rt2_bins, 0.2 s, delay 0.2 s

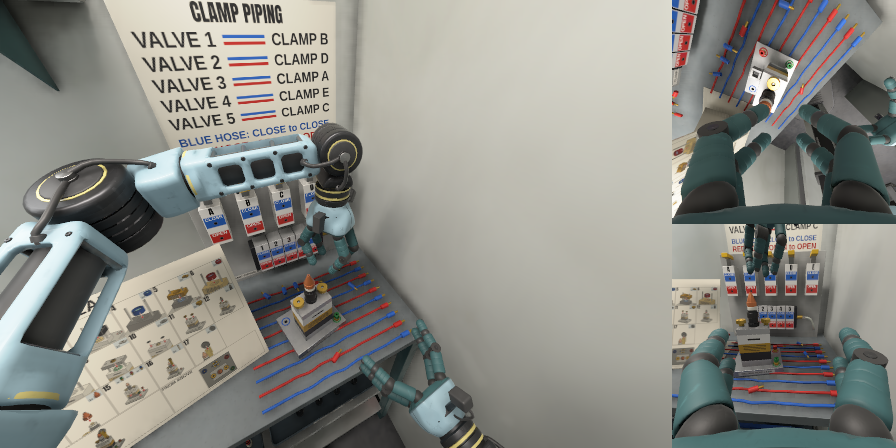R 357 -66 1011, 76 64 7, 64 -77 0, 112, tips 19 -66 131, 19 66 131, -19 66 131, -19 -66 131. L 462 83 1122, -11 6 -99, -34 -94 -2, 30, tips 19 23 131, 19 -23 131, -19 -23 131, -19 22 131. Base. Camera 138 12 1475, 77 12 -62, 16 -99 0

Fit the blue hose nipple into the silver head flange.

0 128 128 128 128 128 128 0 128 128 128 128 128 128 128 128 128 128 128 128 111 138 129 128 128 141 187 128 128 128 128 128 128 128 128 128 128 128 128 128 128 128
